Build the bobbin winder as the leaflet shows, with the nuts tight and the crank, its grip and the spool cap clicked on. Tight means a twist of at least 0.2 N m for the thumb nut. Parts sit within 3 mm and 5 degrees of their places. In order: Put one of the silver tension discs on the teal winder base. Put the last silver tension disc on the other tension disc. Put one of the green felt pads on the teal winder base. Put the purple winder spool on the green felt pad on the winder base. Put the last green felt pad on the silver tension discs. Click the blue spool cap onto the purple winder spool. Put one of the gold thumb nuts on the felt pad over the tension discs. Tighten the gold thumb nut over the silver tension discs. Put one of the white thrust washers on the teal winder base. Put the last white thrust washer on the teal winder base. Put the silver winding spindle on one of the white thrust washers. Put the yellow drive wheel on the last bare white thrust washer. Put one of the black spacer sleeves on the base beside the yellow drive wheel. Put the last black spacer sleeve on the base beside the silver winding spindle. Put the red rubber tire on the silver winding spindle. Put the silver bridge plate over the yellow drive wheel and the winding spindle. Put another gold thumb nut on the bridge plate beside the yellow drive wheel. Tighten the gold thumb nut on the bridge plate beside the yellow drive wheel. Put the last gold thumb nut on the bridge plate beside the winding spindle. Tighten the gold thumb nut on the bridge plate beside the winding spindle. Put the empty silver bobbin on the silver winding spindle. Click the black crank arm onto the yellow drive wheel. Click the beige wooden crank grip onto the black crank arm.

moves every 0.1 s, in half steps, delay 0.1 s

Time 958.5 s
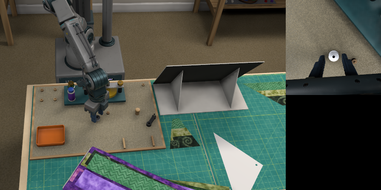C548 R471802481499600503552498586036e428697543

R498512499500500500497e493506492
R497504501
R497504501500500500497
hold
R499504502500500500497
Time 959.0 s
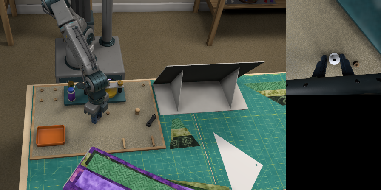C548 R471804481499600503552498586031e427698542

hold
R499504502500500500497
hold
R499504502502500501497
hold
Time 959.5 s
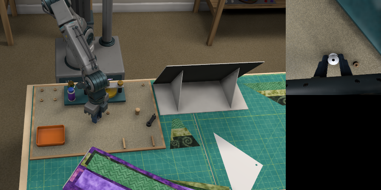C548 R471804481499600503552498586025e427698543

hold
R499504502500500500496
R499504502500500500508
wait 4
R500478509500500500504
R496452523
R494430556
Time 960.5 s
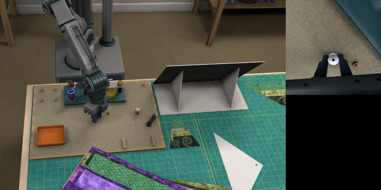C548 R471801482499600503552498585025e428695547

R489426585
R488428599
R488432599
R488442594
R488456590
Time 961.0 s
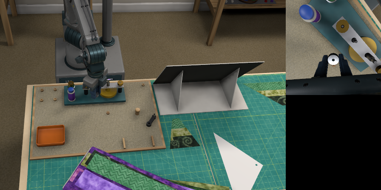C548 R468782504499600502552499585025e445684584

R493488565e575506586
R497522533e526504526
R497530510
hold
hold
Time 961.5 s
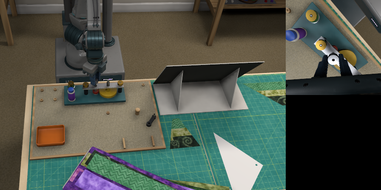C548 R466783515499600503552498585025e454685595

hold
hold
R502504497
R503506495
R501506494
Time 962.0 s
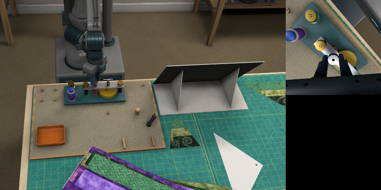C548 R467783515498600503552498586025e453685594

R501504498
R500504500
hold
R500502500
R501504498
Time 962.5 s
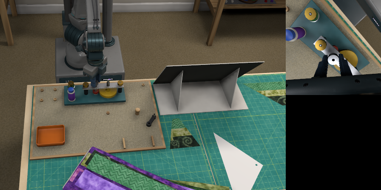C548 R467784515499600503552498586025e453685593

R502504501
R501504503
R501504503
R500504500
hold
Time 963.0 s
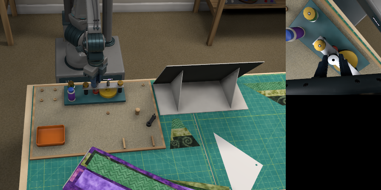C548 R467785515498600503552498586025e452685592

hold
hold
R500506500
R500510500
R500508500
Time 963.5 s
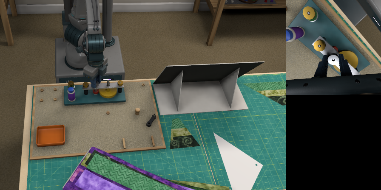C548 R467786515499600503552498586025e452685592

R498504499
hold
R500502500500500500515
R500502500500500500509
hold
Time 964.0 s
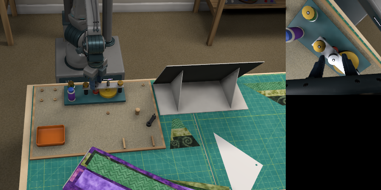C548 R467787515499600503552498586034e451684591

hold
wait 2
R500476500
R505454496500496500500
R528446479500476500500
R552456460500452500500
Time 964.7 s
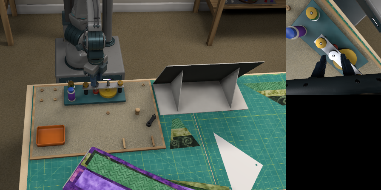C548 R470779513498600503546499589034e452685593

R569476442502430501500
R581494433500416500504
R587504427500410500500
R593504428500410500500
R597504430498410499500e476560347
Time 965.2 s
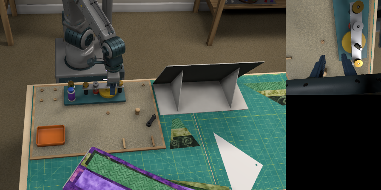C548 R491777497496600501473498596038e434690558

R597506430499410497500
R593508433501414498500
R595508441500422500503
R597512454498444499500
R592518467498468499496e565556438
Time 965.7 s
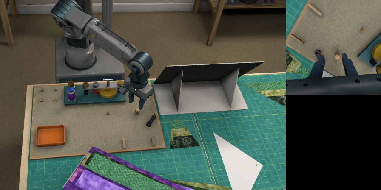C548 R514778483496600499419498558041e439704532

R570542477e552548453
R543566485e533538466
R516566493498500499500e514526478
R504548500
R499524502
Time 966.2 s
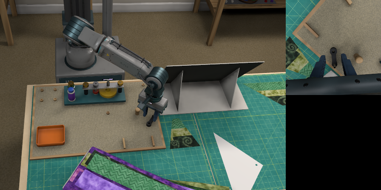C548 R527792478497600498413498550036e451717519

R499508502
hold
hold
Re505492507
Re518478521
Re528470532
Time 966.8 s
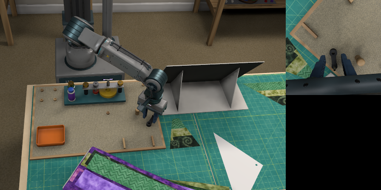C548 R527794478497600498414498550036e451716520

Re532470536
Re533474535
Re533476535
Re534478533
Re532482532
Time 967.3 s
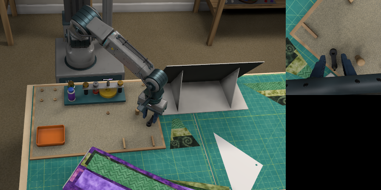C548 R527794478497600498414498550036e461708530

Re533486530
Re532488529
hold
hold
hold
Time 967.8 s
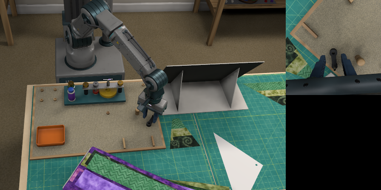C548 R527793478497600498414498550036e466706536

hold
hold
R499518502
R499536502
R502544501
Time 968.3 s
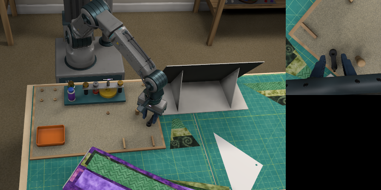C548 R527797479497600498414498550036e467707535

R502542501
R502528501
R500514500
hold
hold
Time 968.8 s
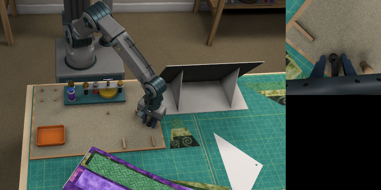C548 R528803479497600498414498550036e468708533

R500500500500500500477
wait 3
R500500500500500500492
hold
hold
R496478500
R486454501
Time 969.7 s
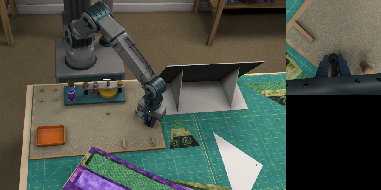C548 R528803479497600498414498550021e468708534

R461438508
R438436516500494500500
R429442529500470500500
R429454540502444501500
R439466548502426501500
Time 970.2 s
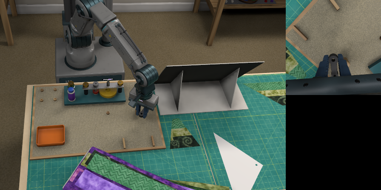C548 R516789482498600497409499542021e459699542

R448476551502416501500
R453480551502412501500
R453480551502412501500
R452478553500412500500
R452478556500410500500
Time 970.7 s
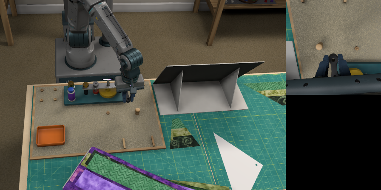C548 R500782497500600497408499462021e446689560

R454478557502410501500
R456478553502410501500
R454480552500410500500
R453480551500412500500
R454484550500414500500
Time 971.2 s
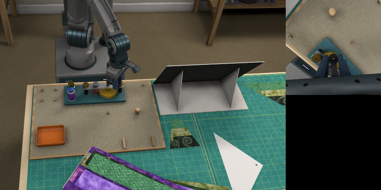C548 R487776511503600497465498406021e445684582

R459490544500418500500
R472508530500442500500
R485524514501472503500
R495522502501490503500
hold
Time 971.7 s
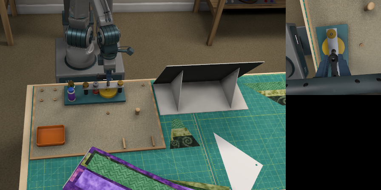C548 R479778519503600499515498401021e446684591

hold
hold
R500500500
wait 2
R500504500
R501510498
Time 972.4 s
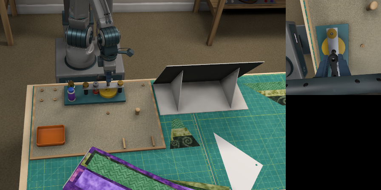C548 R479778519503600499515498401021e446684591

R501510498
R500506500
R498502503
R496504503
hold
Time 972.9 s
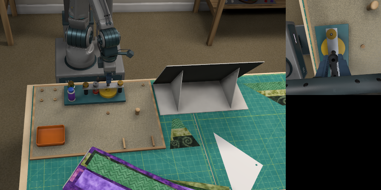C548 R479780519503600499515498401021e446684590

R501502498
R500502500
R499502502
R499502502
R500504500
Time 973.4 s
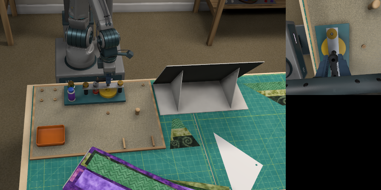C548 R478781519503600499515498401021e446684590

hold
hold
hold
R501506498
R501512498
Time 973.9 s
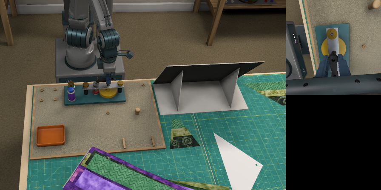C548 R479781519503600499515498401021e446684589

R500512500
R499508502
R499510502
R500514500
hold
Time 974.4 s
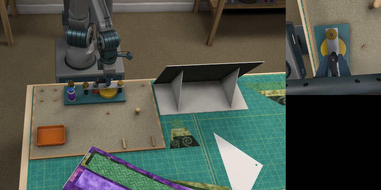C548 R479783519503600498515498401021e446684589

hold
hold
R499508502
R499506502
R499502502
R499500502
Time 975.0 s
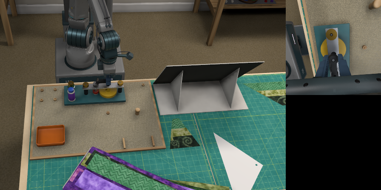C548 R479783519503600498515498401021e446684589

R499498502
hold
R500496500
R500494500
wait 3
R500500500
R499504502
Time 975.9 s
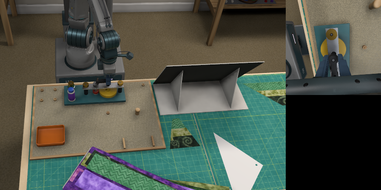C548 R479783519503600499515498401021e446684589

R499508502
R499510502
R499512502
hold
R500508500
R500504500
R500502500
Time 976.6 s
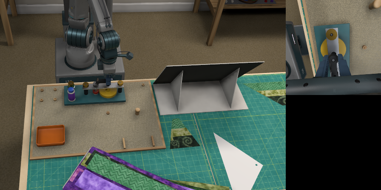C548 R479783519503600499515498401021e446684589

R500500500500500500515
R500500500500500500509
hold
hold
hold
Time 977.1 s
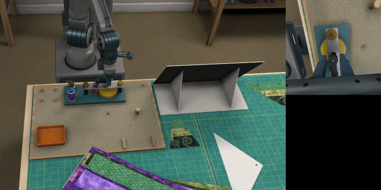C548 R479783519503600499515498401030e446684589

hold
R500476500
R504456497500500500504
R520458484
R540478465
R562510447
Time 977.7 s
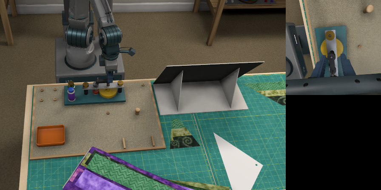C548 R482776517503600499515498401034e446684590

R576536442
R584548437
R584550437498500499505
R579550441
R572546449
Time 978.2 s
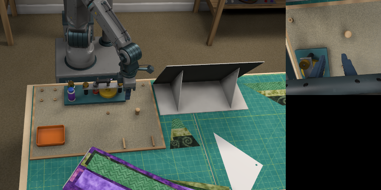C548 R504786500503600499515498401039e448691555

R557538461500500500497
R538526473
R519514487
hold
hold
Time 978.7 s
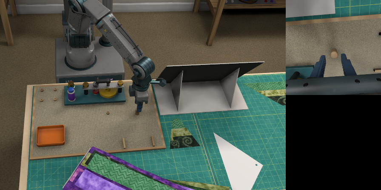C548 R513793494503600499515499401036e453697544

hold
hold
R500518500
R499536497
R501544498e499514477
R501536498
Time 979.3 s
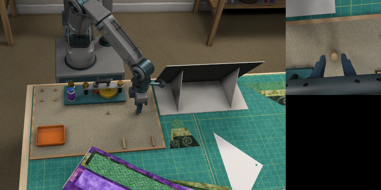C548 R512796493503600499515499401036e453698542

R500522500
R500510500
R500504500
hold
hold
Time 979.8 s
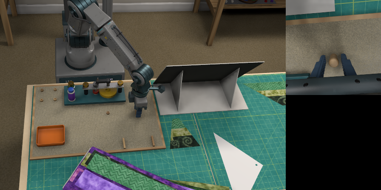C548 R513802493503600499515498401036e453700539

R498500499500500500477
hold
hold
hold
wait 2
R494474503
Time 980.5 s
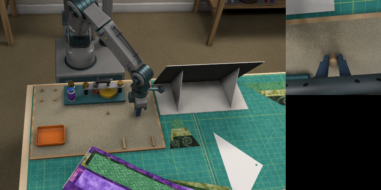C548 R512802493503600499515498401021e453700539

R481448510
R449434526
R420436540
R405436554
R403436562
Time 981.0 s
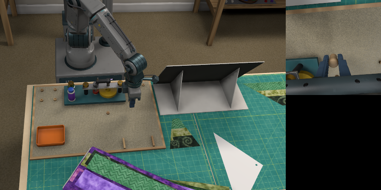C548 R500788499503600498515498401021e445690558

R402434560
R402432555
R404438552
R412450547
R437482531
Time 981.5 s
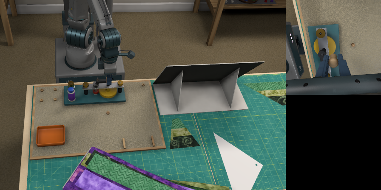C548 R477773513503600498515498401021e446684588

R463512516
R485518506
R495506502500500500500
hold
R500500500
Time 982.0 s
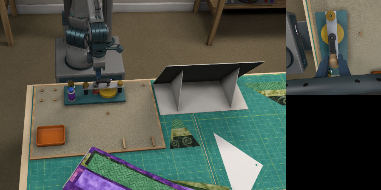C548 R468772517503600499515498401021e448684597

hold
hold
R500504500
R498508499
hold
R498504499
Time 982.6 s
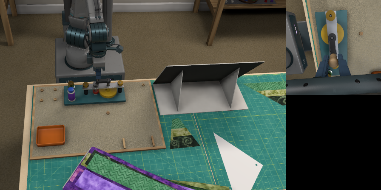C548 R468773517503600499515498401021e447684596

R497504501
R497504501
R500504500
R502502497
R503502499
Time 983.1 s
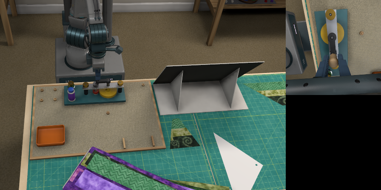C548 R468774517503600499515498401021e447684596

R501502503
R499504502
R497502501
R497502498
hold
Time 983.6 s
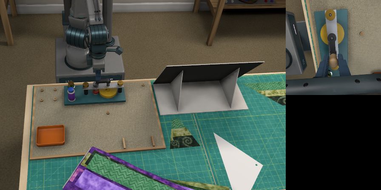C548 R468775517503600499515498401021e447684596

R500500500
hold
hold
R500508500
R500516500
